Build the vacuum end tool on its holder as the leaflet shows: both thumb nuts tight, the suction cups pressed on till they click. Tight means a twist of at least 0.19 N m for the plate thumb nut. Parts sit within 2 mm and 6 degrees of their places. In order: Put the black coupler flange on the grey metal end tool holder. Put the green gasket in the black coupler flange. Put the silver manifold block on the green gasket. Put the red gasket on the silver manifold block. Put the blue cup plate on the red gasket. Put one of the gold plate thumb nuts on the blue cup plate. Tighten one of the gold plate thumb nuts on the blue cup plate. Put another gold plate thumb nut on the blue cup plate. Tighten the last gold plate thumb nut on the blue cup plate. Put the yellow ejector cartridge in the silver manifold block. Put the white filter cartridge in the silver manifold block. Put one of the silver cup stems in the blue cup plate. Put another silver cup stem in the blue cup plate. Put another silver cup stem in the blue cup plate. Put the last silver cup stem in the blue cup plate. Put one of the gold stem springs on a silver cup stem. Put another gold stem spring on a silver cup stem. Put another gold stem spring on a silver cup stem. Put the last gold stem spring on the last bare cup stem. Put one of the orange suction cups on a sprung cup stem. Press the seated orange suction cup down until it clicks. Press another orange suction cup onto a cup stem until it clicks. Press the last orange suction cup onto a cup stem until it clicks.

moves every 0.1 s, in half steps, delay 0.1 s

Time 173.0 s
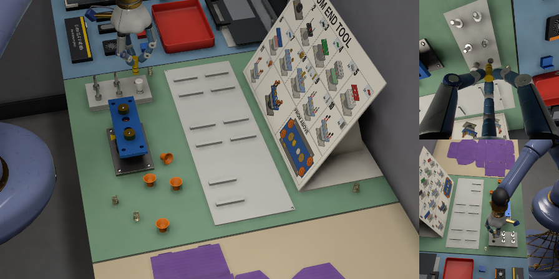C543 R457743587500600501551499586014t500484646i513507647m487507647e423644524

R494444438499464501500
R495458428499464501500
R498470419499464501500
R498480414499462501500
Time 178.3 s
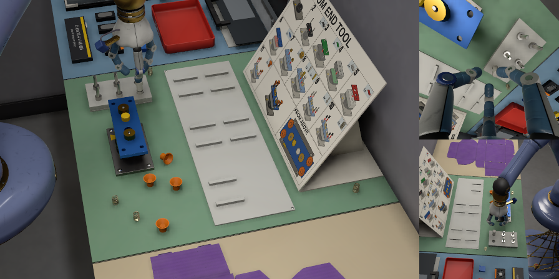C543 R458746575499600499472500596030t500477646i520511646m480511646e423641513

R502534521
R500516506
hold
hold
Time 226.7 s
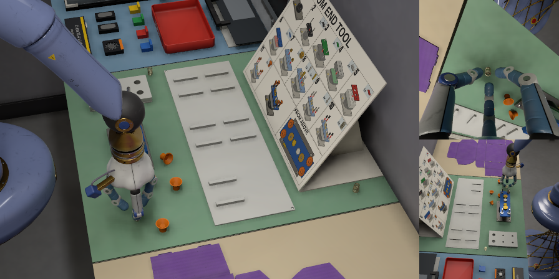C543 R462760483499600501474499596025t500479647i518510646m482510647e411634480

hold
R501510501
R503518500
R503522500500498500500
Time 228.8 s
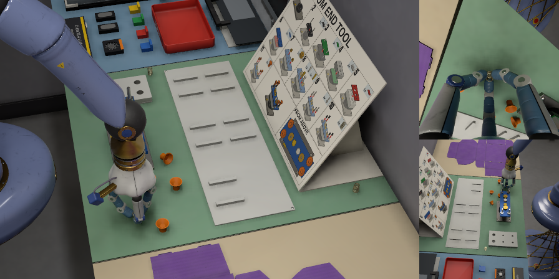C543 R462765483500600500473499596008t500488647i512507647m490505647e415636479

R500442506
R495420517
R493410531i496497498m504498498
R488414551
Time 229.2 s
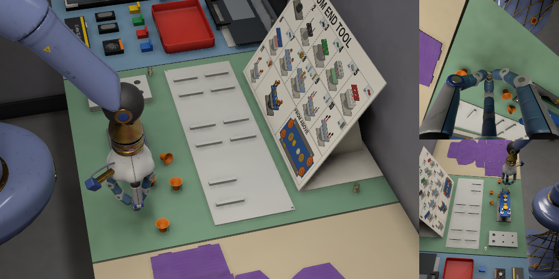C543 R462754485500600500473500596008t500488647i512507647m490505646e406632483

R483426572
R481442586
R477454596
R478466601501498501500
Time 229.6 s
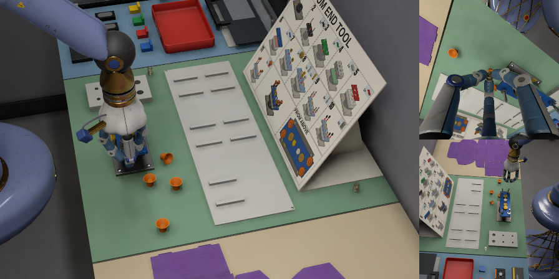C543 R458736502500600500473500596008t500488647i512506647m490505646e390627496

R478474604
R476476609
R475478610
R475482607
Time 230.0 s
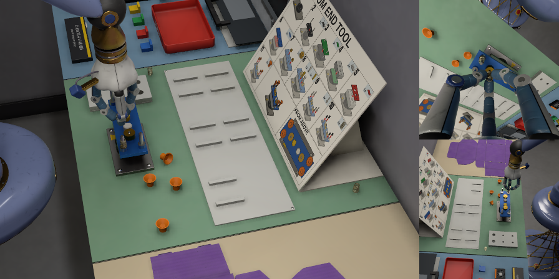C543 R453730523500600499472501596008t500488647i512506647m490505646e387626499

R476488603
R478500592
R482514576
R488528549501498501500
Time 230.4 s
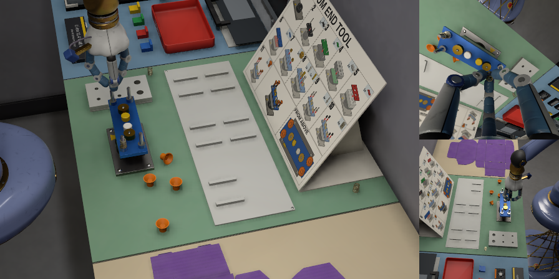C543 R448728547500600499472501596008t500488647i512506647m490505646e394627501

R495536520
R499524507
hold
R500500500
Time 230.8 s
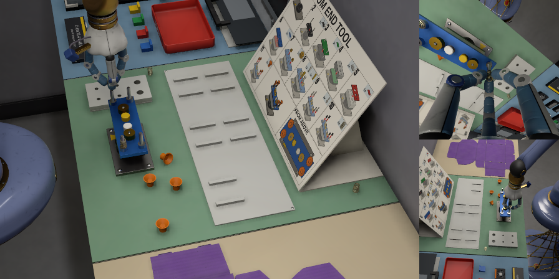C543 R447734552499600500471500596008t500488647i512506647m490505646e399629501

hold
Rt500504498i496498498m503498499
R500504497
R501510496500502500500
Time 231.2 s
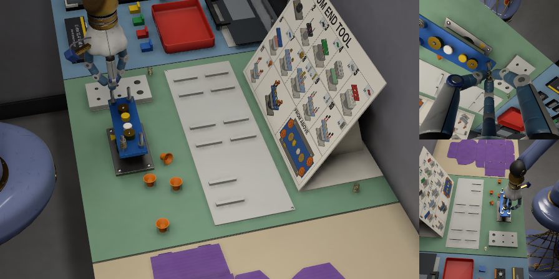C543 R447734552500600500471500596008t500488647i512506647m490505647e399629501

R501512496
R499510499
R497506500
hold
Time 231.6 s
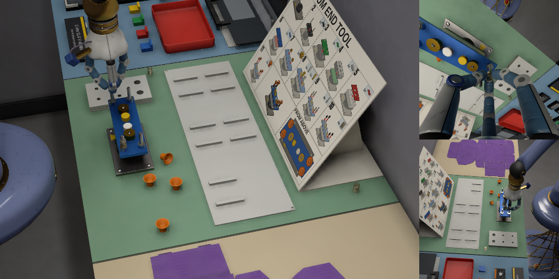C543 R447736551500600500472500596009t500488646i512507647m490506647e401629501

hold
R500512500
R501524501
R501528501e527508495
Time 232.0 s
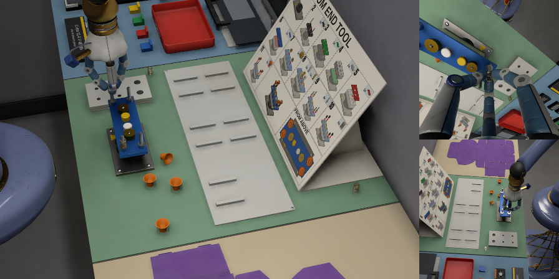C543 R446738551499600500472500596009t500488646i512507647m490506647e402629501

R499526499t500502499i497498498m503498498
R499516499t500501500i499499500m501499500
Rt500499500i501500500m499500500
R499498499t500499500i501501500m499501500
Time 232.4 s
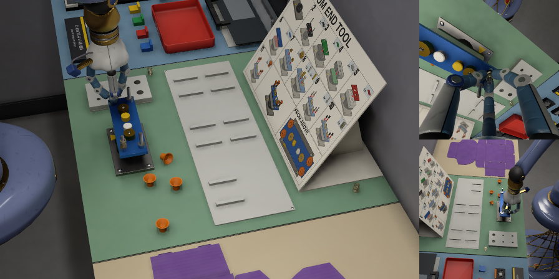C543 R446743551499600500472500596010t500488647i512507647m490506647e406631501

Rt500498500i502501500m498501500
Rt500497500i502501500m498502500
Rt500495500i504502500m495503500
Ri502501500
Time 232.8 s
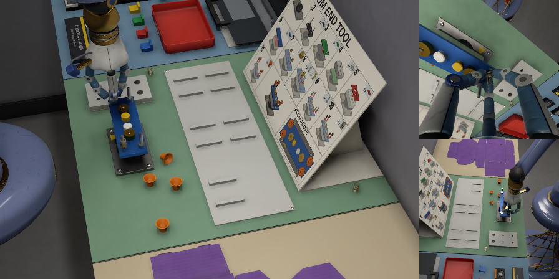C543 R446743551500600500472500596013t500486647i514508647m488507647e406631500

hold
R500498500
R500476503
R503450508t500498500i501501500m499501500
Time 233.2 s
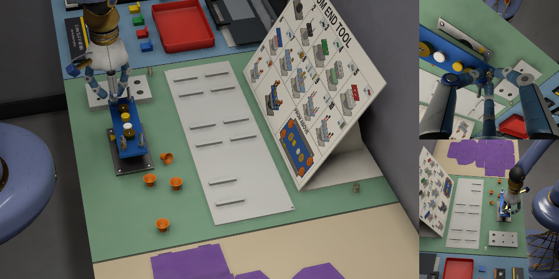C543 R446742551499600500472500596021t500482647i516509647m484509647e404630500

R508452527500498500500i502501500m498501499
R516470550
R527496574500496500500
R532522586
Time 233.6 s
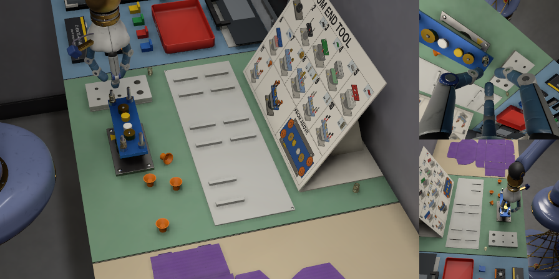C543 R448734557500600500471500596024t500480647i517510647m483510646e405630501

R534538593501496501500
R533544598503494500500
R533548598
R532548595501496499500
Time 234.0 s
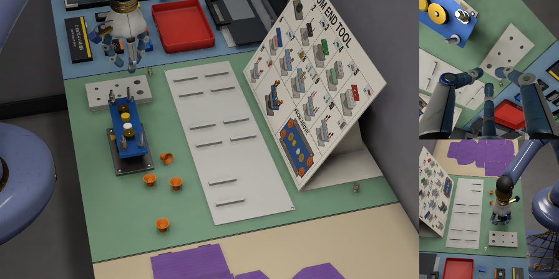C543 R456741577498600500468500595025t500480647i518510647m482510646e424641512

R531552591501496499500
R528558582503496497500
R520558559503496497500
R511554535
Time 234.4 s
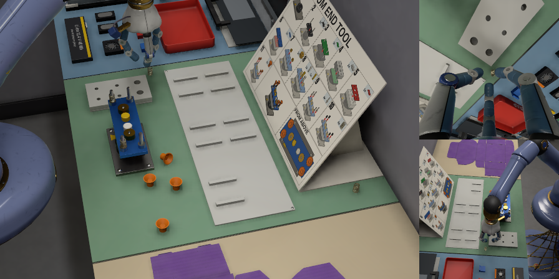C543 R462752597498600500465500594025t500480647i518510647m482510646e435657528

R505534515
hold
hold
hold
